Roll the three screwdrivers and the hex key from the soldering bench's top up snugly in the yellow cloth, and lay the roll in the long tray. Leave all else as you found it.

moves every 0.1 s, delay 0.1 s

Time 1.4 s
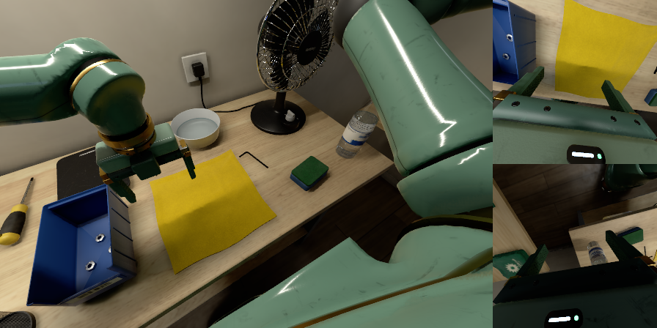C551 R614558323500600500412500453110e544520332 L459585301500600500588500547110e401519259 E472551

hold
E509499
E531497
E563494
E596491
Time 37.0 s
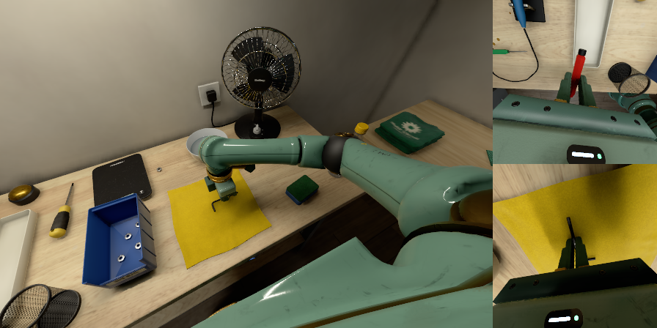C550 R483640328501600500542500409005e555580322 L350603247500600500596500529015e372540178 E475550

R500500501
hold
hold
R500500500500500500517
hold
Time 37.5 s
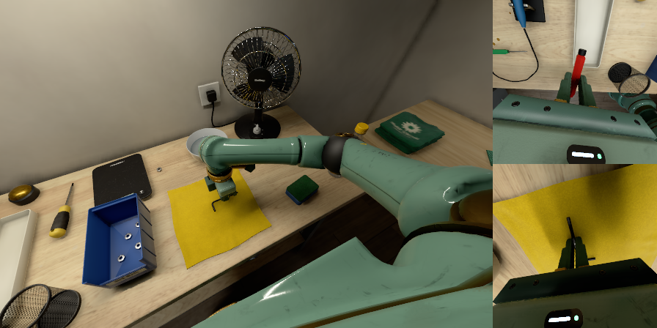C550 R483640329501600500542500409005e555580322 L350603247500600500596500529015e372540178 E475550

hold
hold
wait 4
R501491500500500500505
R502482499500500500513e502494504
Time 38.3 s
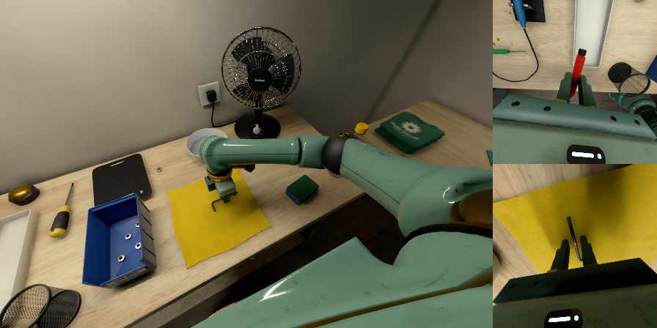C550 R483639329501600500542500409022e555579323 L350603247500600500596500529015e372540178 E475550

R503475499
R506472498500500500517
R515475495
R524481493500500500508
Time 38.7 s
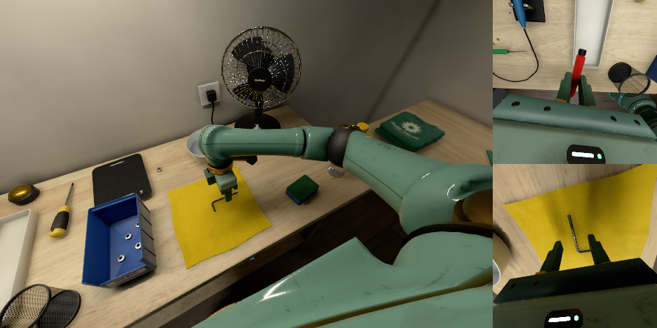C550 R486628328500600501542501409052e559574325 L350603247500600500596500529015e372540178 E475550

R525488493
R521493493
R512497496
hold
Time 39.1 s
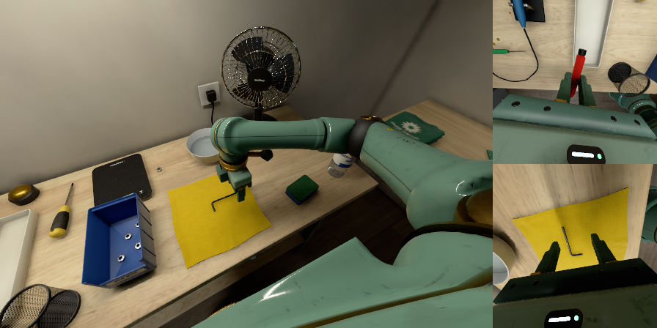C550 R495623325500600501542501409060e568571326 L350603247500600500596500529015e372540178 E475550

hold
R502499501 L506499505500502500500
R505497502500501500500 L514499512500504500500
R508496503500502500500 L522499520500507500500
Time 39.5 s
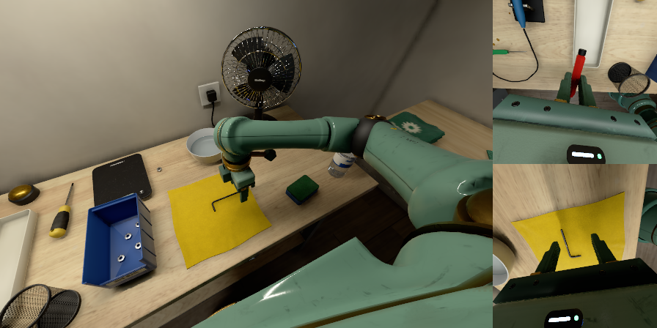C550 R496623325500600501542500409060e569570326 L352603248500600500596500527015e371541180 E475550

R509495504 L527498526500509500500
R510494506499502500500 L531499530500510500500
R511493506499502500505 L534500531500511500500
R512493506500502500500 L537500531500512500500
